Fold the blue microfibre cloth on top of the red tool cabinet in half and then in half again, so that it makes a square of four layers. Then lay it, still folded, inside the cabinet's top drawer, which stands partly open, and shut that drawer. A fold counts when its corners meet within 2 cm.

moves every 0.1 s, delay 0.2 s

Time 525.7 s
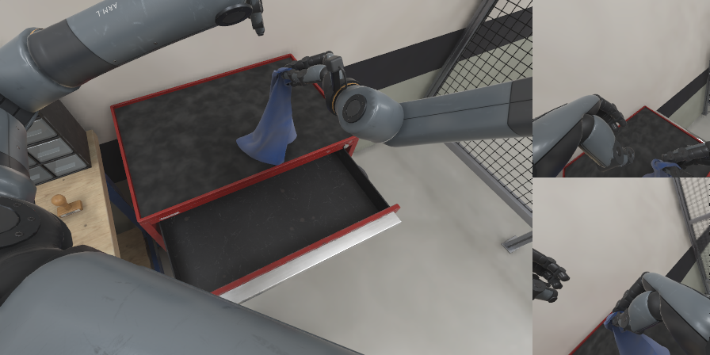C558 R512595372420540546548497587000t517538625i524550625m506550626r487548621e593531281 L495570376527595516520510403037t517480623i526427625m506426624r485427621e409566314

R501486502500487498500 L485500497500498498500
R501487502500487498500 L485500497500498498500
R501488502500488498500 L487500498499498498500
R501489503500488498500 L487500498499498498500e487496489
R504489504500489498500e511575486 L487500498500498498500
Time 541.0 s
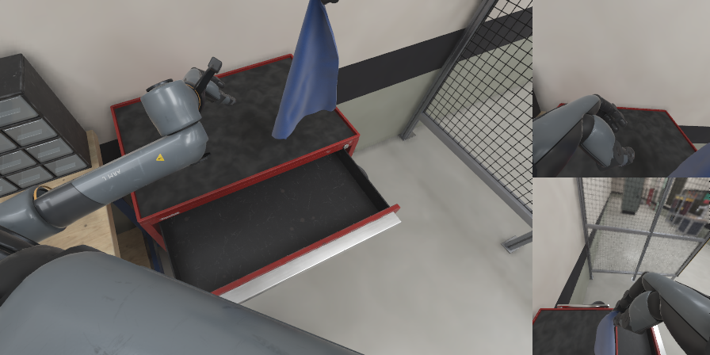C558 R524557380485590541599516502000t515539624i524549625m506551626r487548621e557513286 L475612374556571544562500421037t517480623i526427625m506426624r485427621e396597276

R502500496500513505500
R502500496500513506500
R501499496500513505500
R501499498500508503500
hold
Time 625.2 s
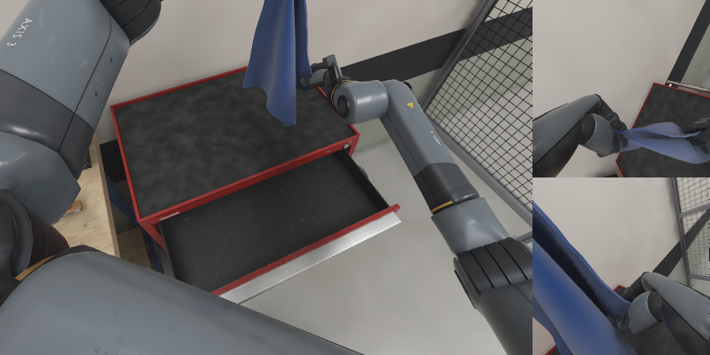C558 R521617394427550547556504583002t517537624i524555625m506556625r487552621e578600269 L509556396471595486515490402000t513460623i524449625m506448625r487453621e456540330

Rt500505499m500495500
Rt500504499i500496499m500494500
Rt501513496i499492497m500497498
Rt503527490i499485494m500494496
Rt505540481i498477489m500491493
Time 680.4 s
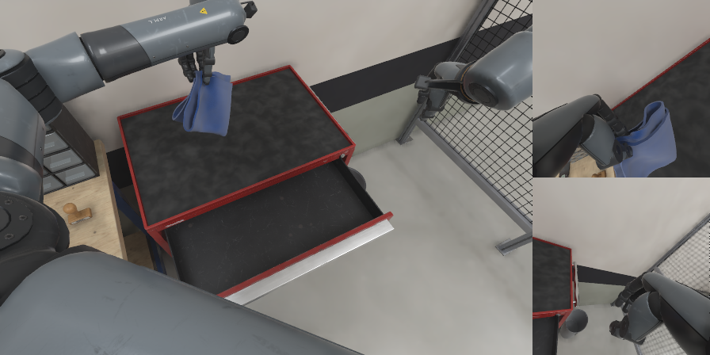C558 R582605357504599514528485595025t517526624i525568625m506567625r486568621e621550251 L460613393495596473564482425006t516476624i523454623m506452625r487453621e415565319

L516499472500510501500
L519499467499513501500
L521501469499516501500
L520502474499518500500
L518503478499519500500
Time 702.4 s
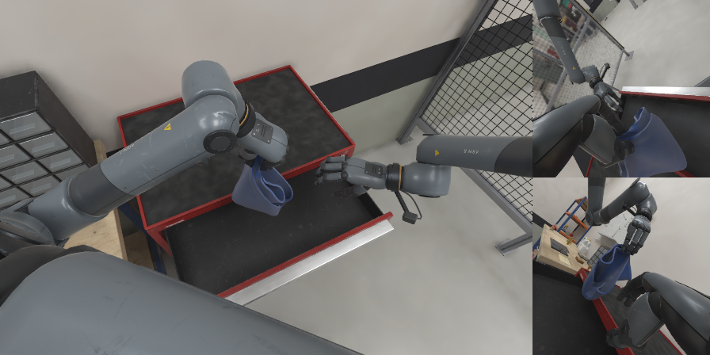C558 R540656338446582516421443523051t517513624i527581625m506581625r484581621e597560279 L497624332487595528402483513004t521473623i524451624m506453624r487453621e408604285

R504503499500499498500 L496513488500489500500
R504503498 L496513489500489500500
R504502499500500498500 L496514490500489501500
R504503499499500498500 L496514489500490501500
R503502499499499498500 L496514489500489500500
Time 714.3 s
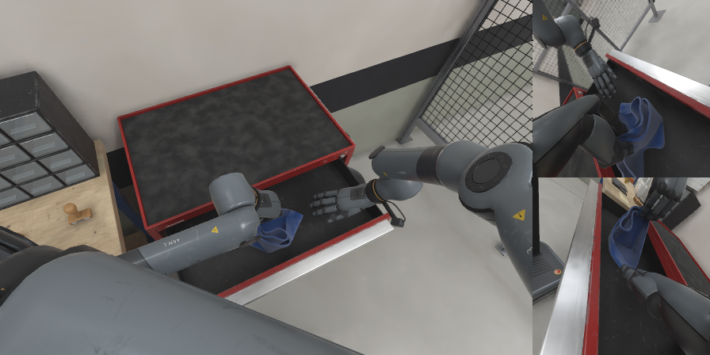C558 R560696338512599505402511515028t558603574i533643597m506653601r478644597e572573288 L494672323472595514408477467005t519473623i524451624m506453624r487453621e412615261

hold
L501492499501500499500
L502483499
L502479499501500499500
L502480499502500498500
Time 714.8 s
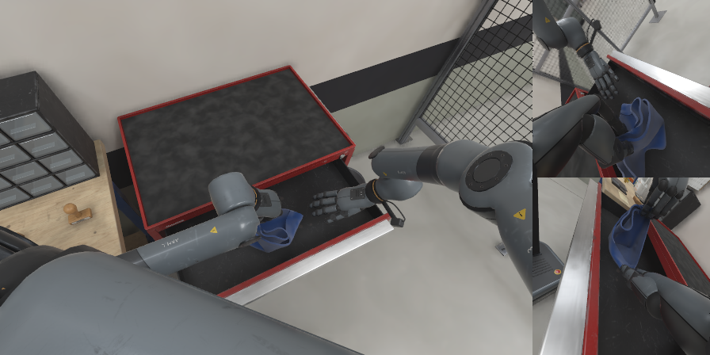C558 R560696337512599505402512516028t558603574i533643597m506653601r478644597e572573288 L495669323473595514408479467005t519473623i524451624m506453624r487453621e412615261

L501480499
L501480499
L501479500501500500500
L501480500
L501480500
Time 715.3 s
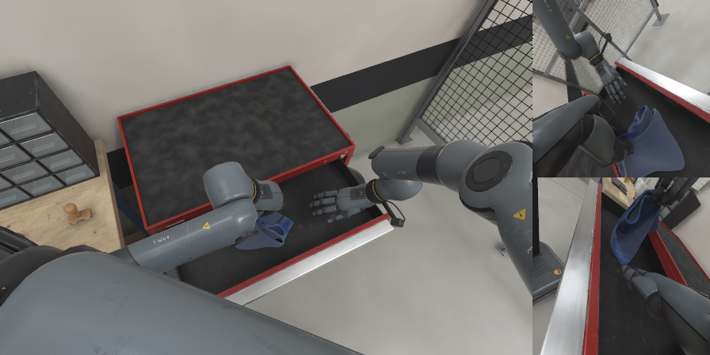C558 R560696338512599505402512516028t558603574i533643597m506653601r478644597e572573288 L496658323475595517408481467005t519473623i524451624m506453624r487453621e410614261

L501480500500500500500
L501482500501500499500
L501483500
L500485499
L500487499
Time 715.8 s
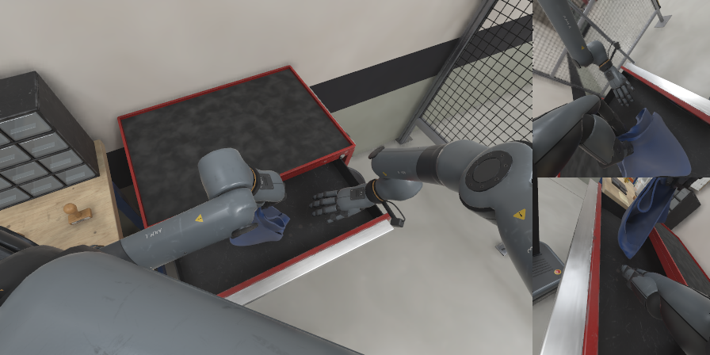C558 R560696337512599505402512516028t558603574i533643597m506653601r478644597e572573288 L496648323476595518407483466005t519473623i524451624m506453625r487453621e410613263

L500493500
hold
L500500500
hold
hold
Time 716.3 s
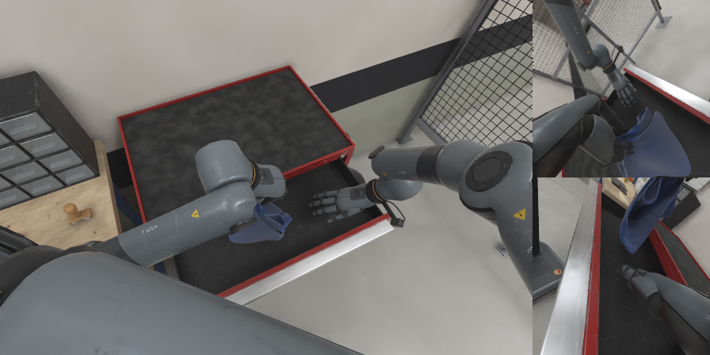C558 R560696338512599505402512516028t558603574i533643597m506653601r478644597e572573288 L496643323476595518407483466005t519473623i524451624m506453625r487453621e410613264

hold
hold
hold
hold
hold
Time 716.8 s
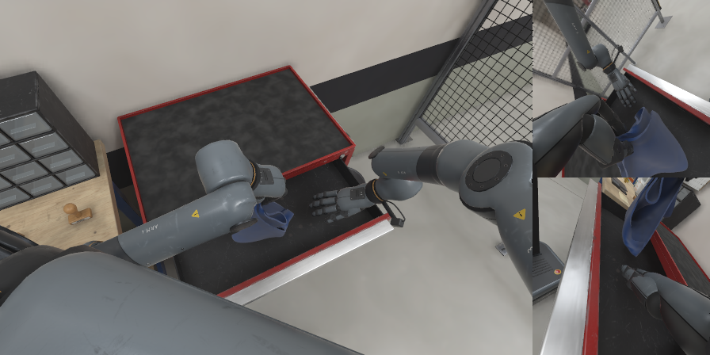C558 R560696338512599505402512516028t558603574i533643597m506653601r478644597e572573288 L496644323476595518407483466005t519473623i524451624m506453625r487453621e410613264

hold
hold
hold
hold
hold
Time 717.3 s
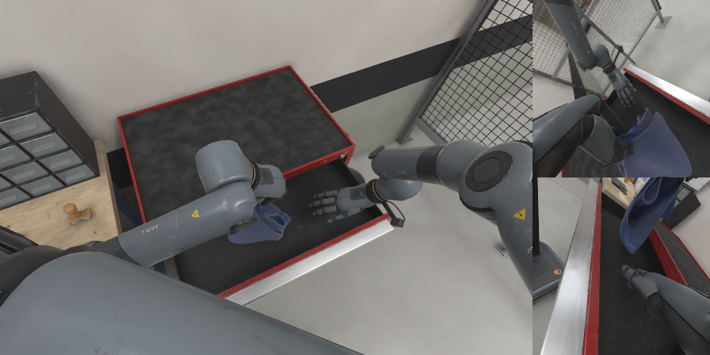C558 R560696338512599505402512516028t558603574i533643597m506653601r478644597e572573288 L496644323476595518407483466005t519473623i524451624m506453625r487453621e410613264

hold
hold
hold
hold
hold
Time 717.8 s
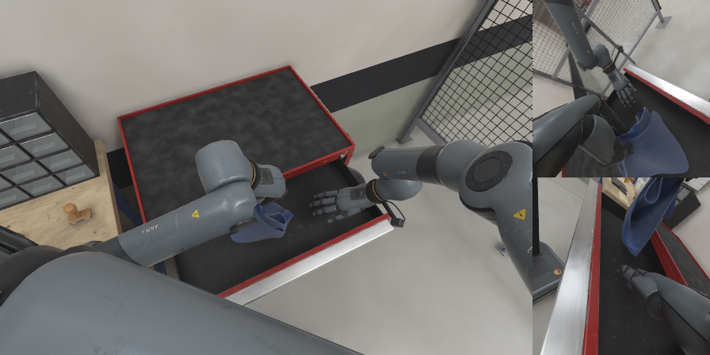C558 R560696338512599505402512516028t558603574i533643597m506653601r478644597e572573288 L496644323476595518407483466005t519473623i524451624m506453625r487453621e410613264

hold
hold
hold
hold
hold
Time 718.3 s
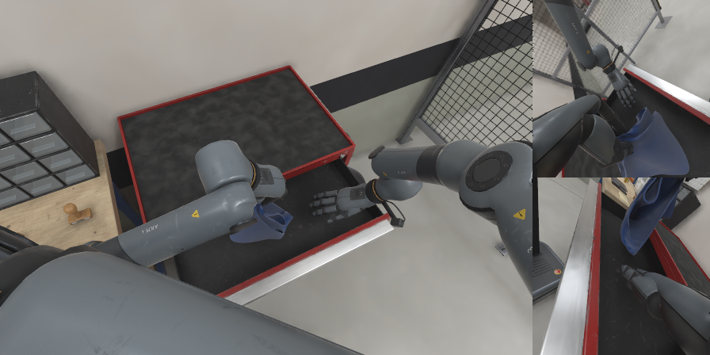C558 R560696338512599505402512516028t558603574i533643597m506653601r478644597e572573288 L496644323476595518407483466005t519473623i524451624m506453625r487453621e410613264

hold
hold
hold
hold
hold
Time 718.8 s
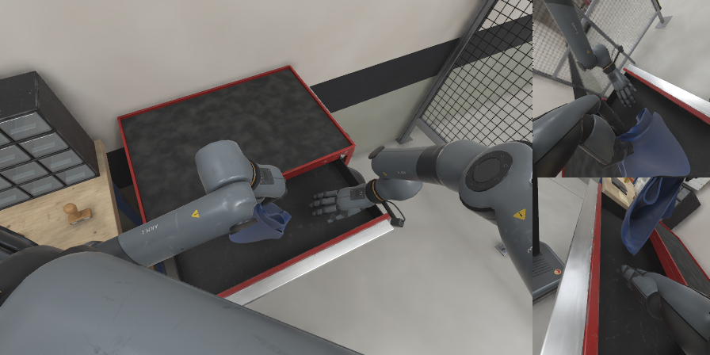C558 R560696338512599505402512516028t558603574i533643597m506653601r478644597e572573288 L496644323476595518407483466005t519473623i524451624m506453625r487453621e410613264

hold
hold
hold
hold
hold
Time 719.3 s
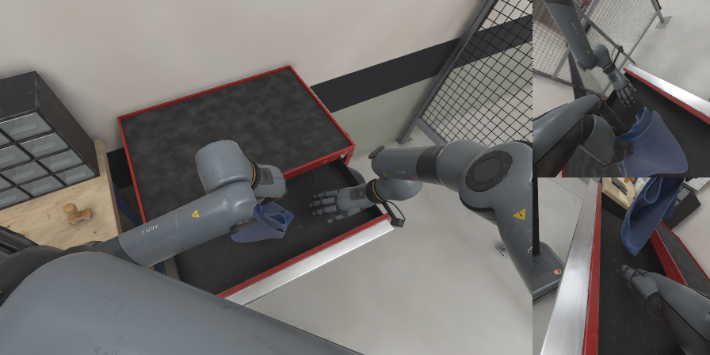C558 R560696338512599505402512516028t558603574i533643597m506653601r478644597e572573288 L496644323476595518407483466005t519473623i524451624m506453625r487453621e410613264

hold
hold
hold
hold
Rt509494502i499496505m500498503
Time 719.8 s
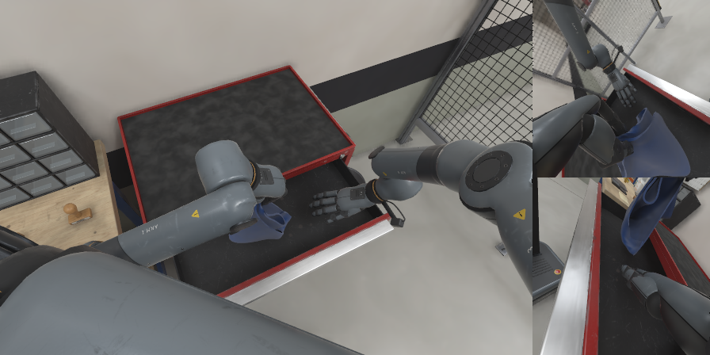C558 R560696338512599505402512516028t558603574i533643597m506653601r478644597e572573288 L496644323476595518407483466005t519473623i524451624m506453625r487453621e410613264

Rt522472518i498485515m500488512r501495505
Rt516442536i497477520m500474518r501487512
Rt486417545i496469521m500468517r503476518
Rt440409532m500467512r503475516
Rt449433516i498486507
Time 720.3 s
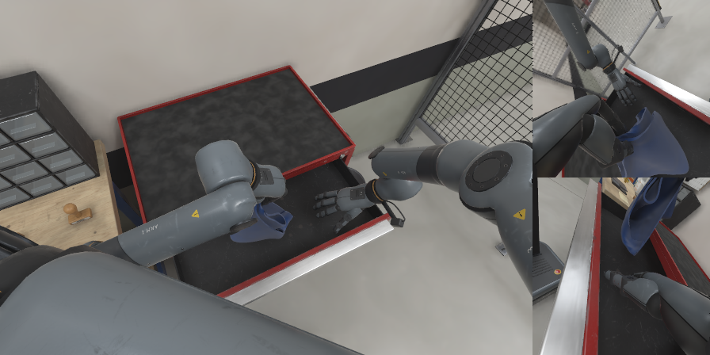C558 R560696338512599505402511516047t578567599i531625613m506634616r479636606e572573288 L496644323476595518407483466005t519473623i524451624m506453625r487453621e410613264

Rt455456497r501485506
Rt483484496
Rt494495498
hold
Rt502501501
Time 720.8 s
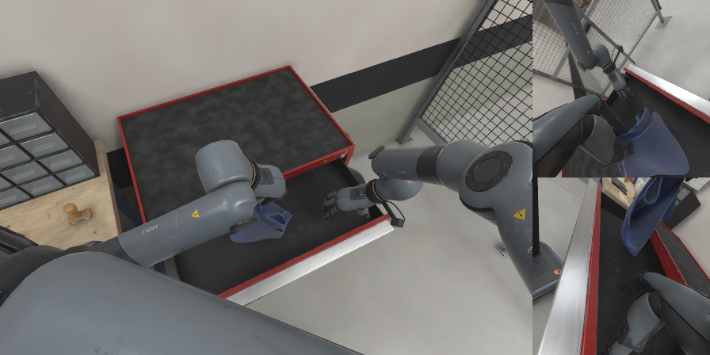C558 R560696338512599505402511516096t515486621i529606623m506608625r482608621e572573288 L496644323475595518407483466005t519473623i524451624m506453625r487453621e410613265

R498497500500501502500t501513502i500495501m500494500r501494500 L499503499
R493492501499503505500t501518502i499490501m500489500r501489500 L498510498
R490488501498505506500t500513502i499488501m500488500r501488500 L497515497501501500500
R488487501498506507500t500508501i499488500m500488500r501488500 L496516497
R487488502499505508500t500505500i499488500m500488500r501488500 L494516496
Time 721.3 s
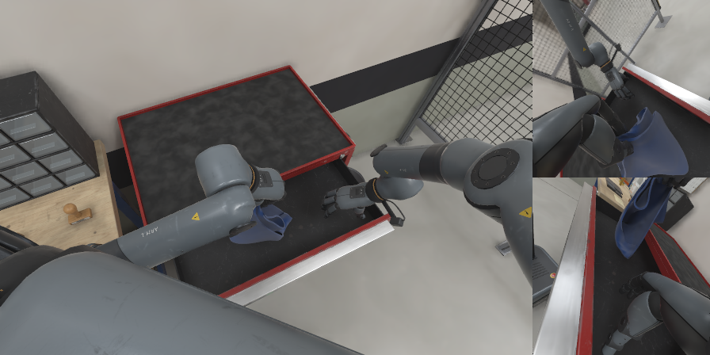C558 R558694338508600504402507518085t517498623i528598625m506600625r483599621e573572288 L495647322475595518407483466005t519473623i524451624m506453625r487453621e410613263

R487489502499505508500t500500498i499488500m500488500r501488500 L494516496
R487491501499505506500t500501498i499488500m500488500r501488500 L494516497
R485494500499504503500t500506499i499488500m500488500r501488500 L494516497
R484497498500504501500t500512500i499488500m500488500r501488500 L494516497
R482497498500503501500t500512500i499488500m500488500r501488500 L494516498499500501500
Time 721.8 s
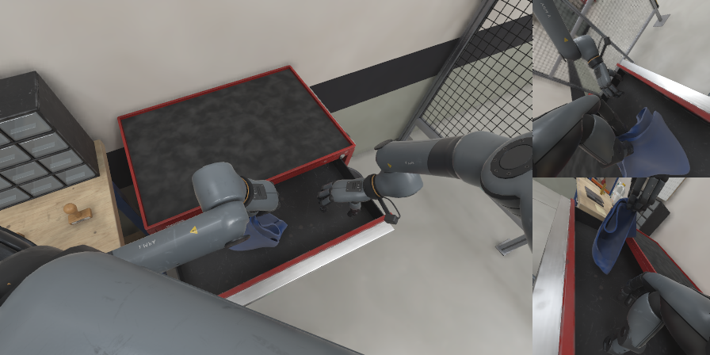C558 R550688338496600501404496528060t517505624i527579625m506581625r484580621e576568288 L492655321476595519407483467005t519473623i524451624m506453625r487453621e407612259

R482498498500503501500t500512500i499488500m500488500r501488500 L494517499
R482499499500503500500t500511500i499494500m500488500r501490500 L496516501499500501500
R483499499500503500500t500511500i499494500m500495500r500495500 L497516502498499501500
R484498499500503501500t500511500m500496500r500497500 L500514503
R486499498500502501500t500504500 L501512504498500501500
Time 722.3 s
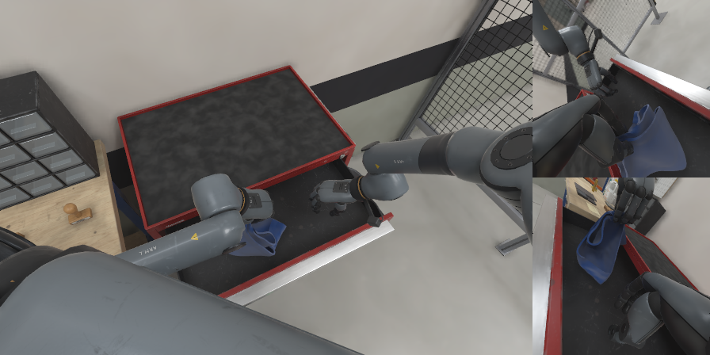C558 R541687338496600502406495534025t517522624i525564625m506563625r486563621e575565290 L490664320474595517408481467005t519473623i524451624m506453625r487453621e406611256

R488499499500502500500t501511497i499492497m500494498 L501510504
R491499499t500503500i500499500m500499500r500499500 L501507504
Rt500506499i500497499m500498499
Rt501513496i500494498m500497499
Rt500500501i500502501m500501501
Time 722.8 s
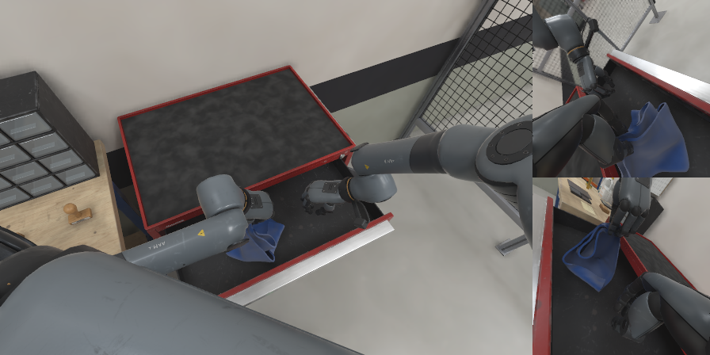C558 R534687337495600502407495537008t517533623i524558624m506559624r486561621e573564290 L490670322473595515408479467005t519473623i524451624m506453624r487453621e407612258

Rm500502501
hold
Ri500502500
hold
hold
hold
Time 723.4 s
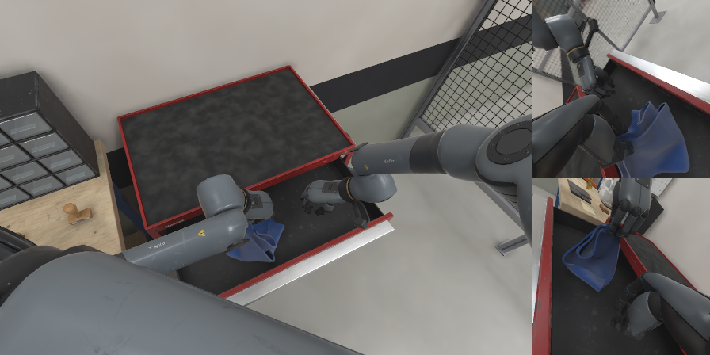C558 R534686337495600502407495537009t517534624i525560625m506560625r486560621e573564290 L490670322473595515408479467005t519473623i524451624m506453624r487453621e407612258

hold
R490503498502500503500t500499500i500501500m500501500r500501500
R480505496503500505500
R476506495502500506500m500501500
R474506496502500506500
R474507495503500506500
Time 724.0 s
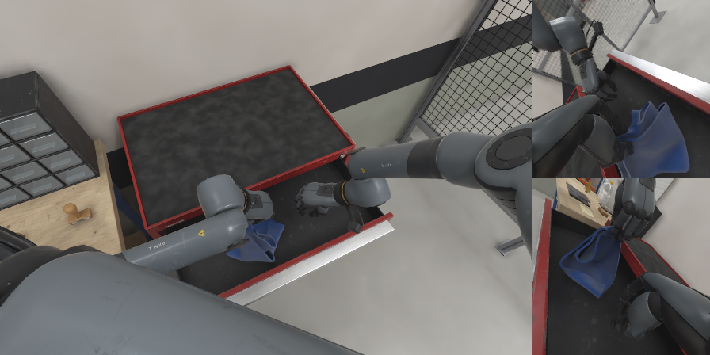C558 R529688336490599504408489537011t517533624i525561625m506560625r486561621e574567290 L490670322473595515408479467005t519473623i524451624m506453624r487453621e407612258

R474507495503499506500
R475506496503499506500
R474507495503500507500
R475509495503500507500
R477510496502499506500
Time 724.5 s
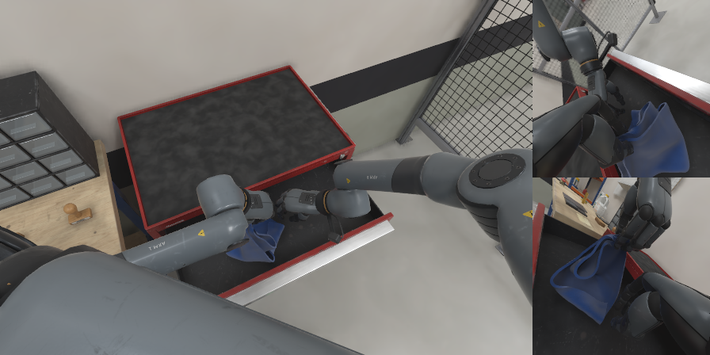C558 R514692334479597508409477535012t517533624i525561625m506561625r486561621e572575287 L490670322473595515408479467005t519473623i524451624m506453624r487453621e407612258

R478509497502499505500
R481509497502499505500
R484510497502499504500
R489511498
R493511499
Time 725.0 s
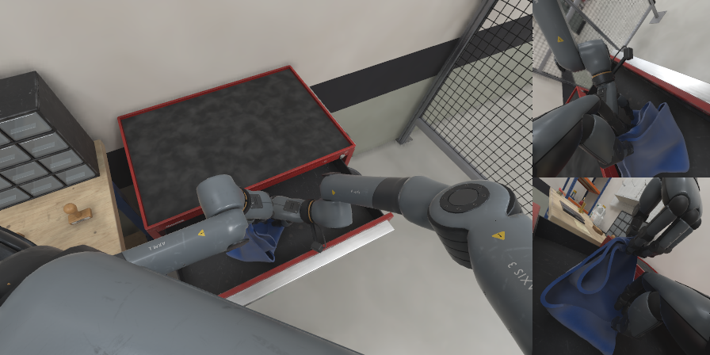C558 R502697332469594511412467533012t517533624i525561625m506561625r486561621e567586283 L490670322473595515408479467005t519473623i524451624m506453624r487453621e407612258

R497511500
R498509499
R500507500
hold
Rt499498500
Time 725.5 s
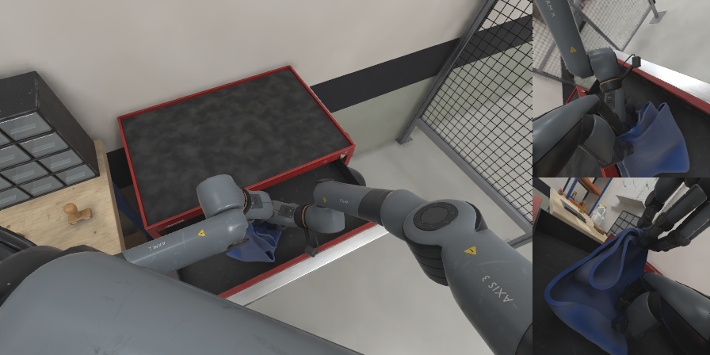C558 R499702331468594512412466532011t517533624i525561625m506561625r486561621e560593280 L490670322473595515408479467005t519473623i524451624m506453624r487453621e407612258

hold
Rt499496500
Rt499496501 L499500500
R500501500t499496501 L495499497499500499500
Rt499495501 L491497495500500498500
Rt499495501 L488497494500499498500
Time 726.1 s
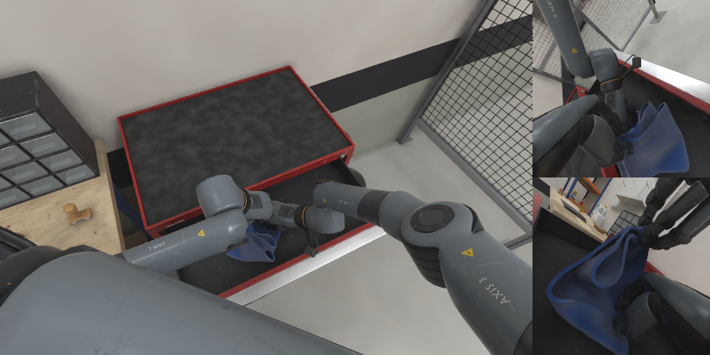C558 R499703332468594512412466532010t517534623i525561625m506561625r486561621e559593279 L490670322474595515408480467005t519473623i524451624m506453624r487453621e407612258

L488497495500499498500
R500502500499500498500t499495501 L488497494500500498500
R499503500497500494500t499494502 L488496494501500498500
R498503501496500490500 L489496494501500497500
R498503501495500486500 L490496494501500497500
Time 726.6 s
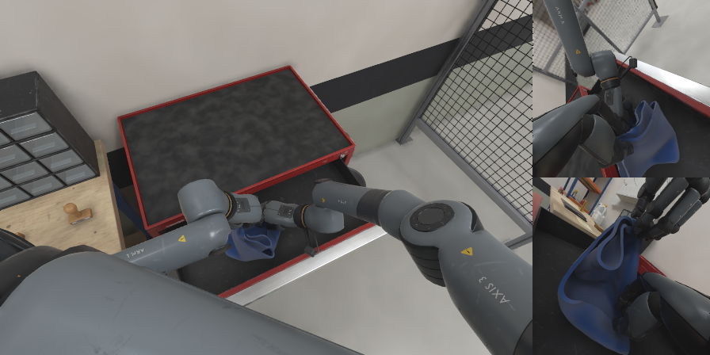C558 R499703332470595511411468533010t517534623i525561625m506561625r486561621e559593280 L483668319477596515407484466005t519473623i524451624m506452625r487453621e401608253

R498504501494500484500e482483511 L493497496
R499504501494500484500t500493501m500501500
R500504501495500485500t500492501i500501500
R501504501496500486500t501492501
R502503501497501491500
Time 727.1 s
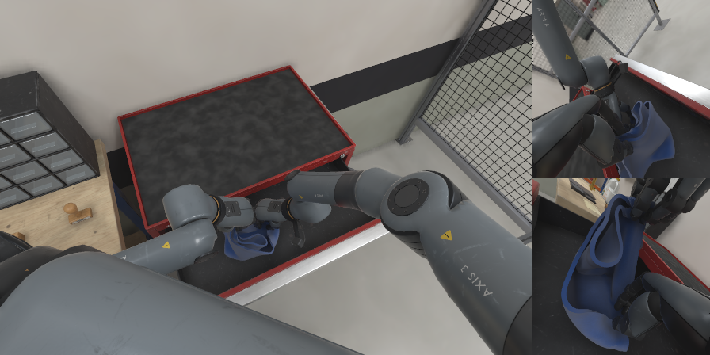C558 R498703332494600501406494534010t516534623i525560624m506561624r486561621e551584285 L480667317481597516407487466005t519473623i524451624m506451626r487453621e397604249

R502503501t500492502
Ri500502501
Rt500501500i500501500r500496500
Rt500508498i500498500m500498500r501494500
Ri500497499
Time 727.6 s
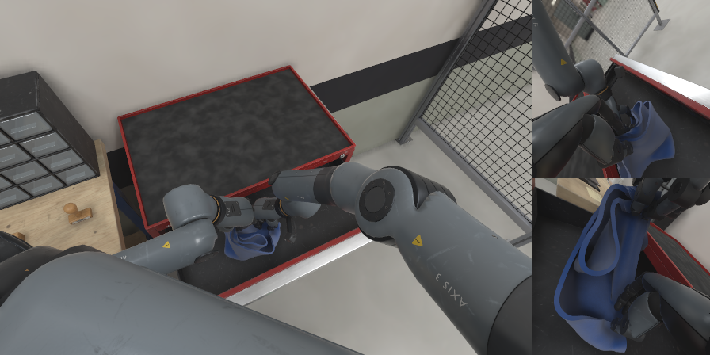C558 R498703332504600498406504535013t517531624i525560624m506561624r486561621e542581286 L480667317481597516407487466005t518473623i524451624m506450626r487453621e397604249

hold
Ri500499500
Rt501500500r500499500
Rt500499501i500501501 L500500500
Rt500498501 L501504501
Rr500499500 L501507502
